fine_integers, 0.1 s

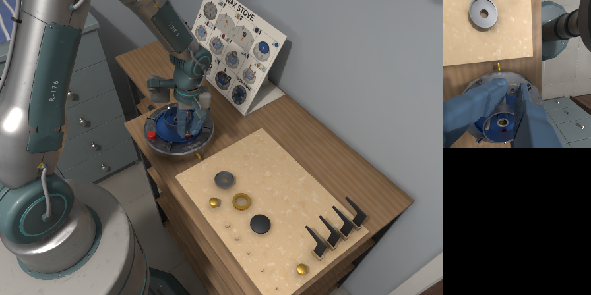R 442 91 143, -14 7 -99, -85 50 15, 16. Camera 70 -460 893, 43 45 -78, 72 -69 -1
44187,9056,14294,15131,-26478,-1960,1621

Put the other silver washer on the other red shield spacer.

45592,12949,14145,16083,-25936,-2000,1529
